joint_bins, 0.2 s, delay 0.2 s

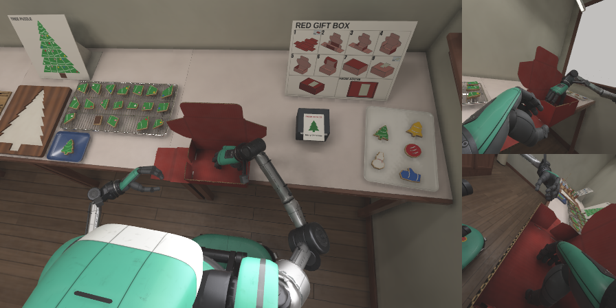R joints 40 27 -38 98 69 -80 -47, 461 -45 817, 1 1 -100, 5 100 1, 64, tips 15 6 124, 21 85 125, 4 85 125, -13 87 122, -27 89 109. L joints -19 25 21 115 113 -68 -30, 354 204 885, -4 -90 -44, -87 25 -43, 29, tips 15 -25 124, 21 -70 125, 4 -69 125, -13 -70 122, -27 -72 109. Torso joints 237. Base. Camera 149 -210 1764, 36 16 -92, 13 -98 -12

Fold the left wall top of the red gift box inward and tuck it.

128 128 128 128 128 128 128 164 128 128 128 128 128 128 128 128 128 128 128 128 128 128 128 118 119 132 128 132 134 137 79 128 128 128 128 128 128 128 128 128 128 128 128 128 128 128 128 128 128 128
